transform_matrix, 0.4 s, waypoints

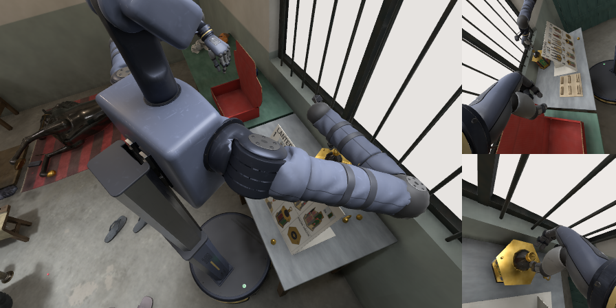R 491 -270 1037, 1 -1 -100, 66 -75 2, 34, tips 15 22 125, 24 72 125, 6 72 125, -10 41 65, -21 39 59. L 470 296 1187, 0 -7 -100, -1 100 -7, 7, tips 16 -31 125, 16 -62 126, 7 -44 74, -10 -40 66, -21 -39 60. Base. Camera -105 -387 1733, 37 48 -79, 67 -73 -14
right matrix: 0.747 0.664 0.013 0.491 0.664 -0.747 -0.012 -0.270 0.002 0.018 -1.000 1.037; gripper: 0.034; thumb: 0.015 0.022 0.125; index: 0.024 0.072 0.125; middle: 0.006 0.072 0.125; ring: -0.010 0.041 0.065; little: -0.021 0.039 0.059
left matrix: -1.000 -0.005 0.003 0.470 -0.006 0.998 -0.068 0.296 -0.003 -0.068 -0.998 1.187; gripper: 0.007; thumb: 0.016 -0.031 0.125; index: 0.016 -0.062 0.126; middle: 0.007 -0.044 0.074; ring: -0.010 -0.040 0.066; little: -0.021 -0.039 0.060
base: 0.000 0.000 0.000

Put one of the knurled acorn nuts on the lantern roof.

right matrix: 0.407 0.913 0.006 0.491 0.914 -0.407 -0.004 -0.271 -0.001 0.007 -1.000 1.083; thumb: 0.015 0.023 0.125; ring: -0.010 0.041 0.066
left gripper: 0.006; thumb: 0.016 -0.030 0.125; index: 0.017 -0.063 0.126; little: -0.021 -0.039 0.059
